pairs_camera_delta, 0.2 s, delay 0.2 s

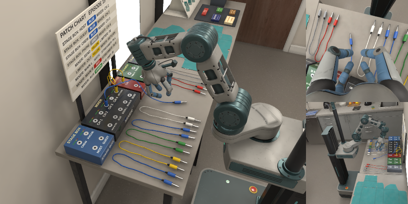R 46 -51 1208, 38 59 71, -68 70 -22, 37, tips 0 -28 157, 28 0 158, 0 28 157, -28 0 157. Base. Camera 1758, 2 -73 -68

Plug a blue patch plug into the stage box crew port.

position x=+46 y=+7 z=+43 rotation rx=-4.4 ry=+8.2 rz=-12.9 index index_x=+0 index_y=+0 index_z=+0 middle middle_x=+0 middle_y=+0 middle_z=+0 ring ring_x=-1 ring_y=+0 ring_z=+0 | base forward=+0 left=+0 turn_left=+0.0
